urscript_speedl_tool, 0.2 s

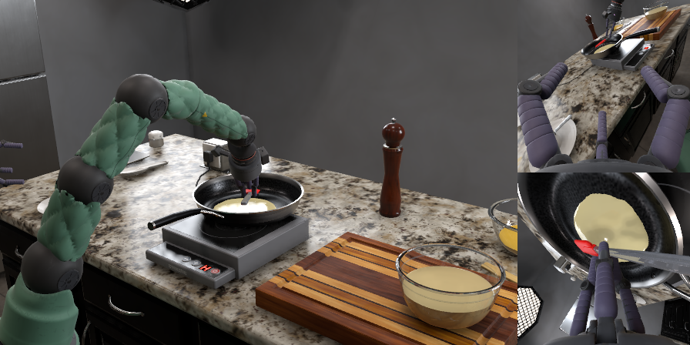R -47 623 1580, 5 85 53, -6 53 -84, 19. L -660 533 1579, 100 7 4, 5 -14 -99, 102. Camera 784, -1 34 94, 100 3 0

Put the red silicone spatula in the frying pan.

speedl(in_tool([-0.017, 0.038, 0.081, 0.00, 0.00, 0.00]), a=5) # right
rq_move(219) # right
speedl(in_tool([0.000, 0.000, 0.000, 0.00, 0.00, 0.00]), a=5) # left
rq_move(0) # left
